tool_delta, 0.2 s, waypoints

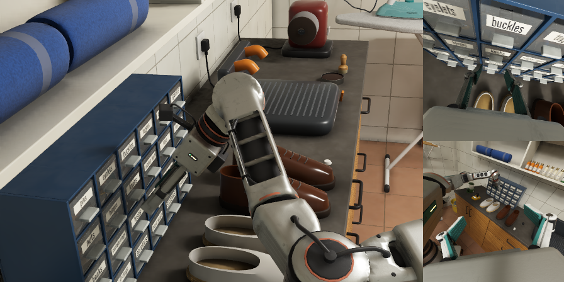R 672 319 1104, -92 26 -30, -38 -43 82, 144. L -136 569 914, -61 77 17, 28 1 96, 62. Camera 749, -3 45 89, 100 6 0

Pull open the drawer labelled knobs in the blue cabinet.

R500500500 L519499516500501500500
